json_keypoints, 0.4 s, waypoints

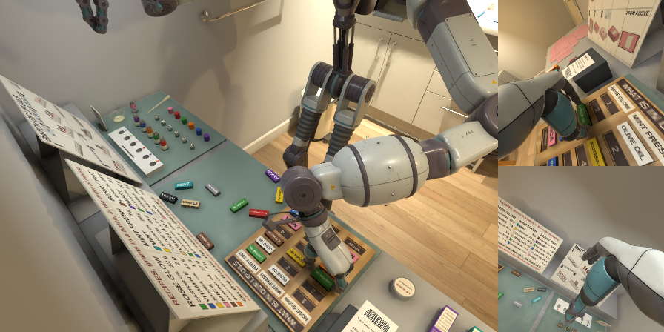R 696 -121 547, 0 0 -100, 100 0 0, 119, tips 21 -13 152, 30 130 154, 6 130 155. L 662 453 51, 0 0 -100, -3 -100 0, 34, tips 21 -21 153, 21 -94 155, 9 -56 79. Camera 1001 578 782, -47 -52 -71, -71 70 -4
{"right": {"points": [696.5, -120.9, 666.7, 626.9, -120.8, 546.8, 765.9, -120.9, 546.6], "thumb": [21.3, -13.5, 151.9], "index": [30.0, 129.6, 153.6], "middle": [5.7, 130.3, 154.5]}, "left": {"points": [661.9, 453.4, 170.9, 660.7, 426.4, 51.0, 662.4, 479.9, 50.8], "thumb": [21.2, -21.2, 153.0], "index": [21.4, -94.1, 154.6], "middle": [8.9, -56.2, 79.0]}}

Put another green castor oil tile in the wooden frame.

{"right": {"points": [696.6, -121.1, 666.7, 627.0, -120.9, 546.8, 766.0, -121.0, 546.6]}, "left": {"points": [662.1, 453.4, 167.1, 661.2, 433.9, 47.1, 662.5, 472.4, 47.1], "thumb": [22.2, -36.1, 151.0], "index": [23.3, -79.5, 152.6], "middle": [8.9, -56.3, 79.0]}}
